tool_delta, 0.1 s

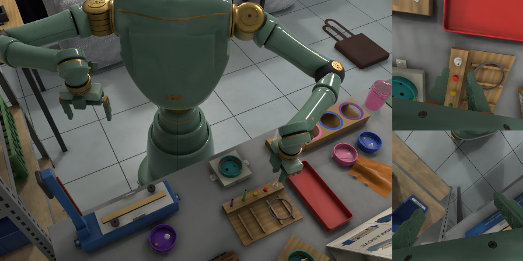R -321 824 714, 0 100 0, 100 0 -4, 110. L 277 961 591, 0 100 0, 37 0 -93, 27. Base. Camera 1058, 1 78 62, 100 -1 0

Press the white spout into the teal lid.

R500500500 L500501532500500500500 B500500500
